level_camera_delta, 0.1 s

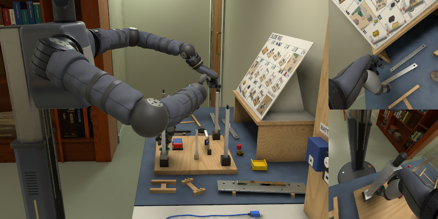R -16 459 1042, -17 97 -15, -66 0 75, 8, tips 15 30 124, 15 63 125, 6 43 74, -10 40 66, -22 39 59. L 207 390 1462, 0 100 0, -100 0 1, 35, tips 15 -12 124, 15 -81 125, 7 -44 74, -10 -40 66, -21 -39 60. Base. Camera 1362, -1 30 95, 100 2 0

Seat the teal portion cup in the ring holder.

R496499502496491504503t500499500i500502500m499500499r500500500l500500500 L500500500500500500499t500500500i500500500m500500500r500500500l501500500 B500500500
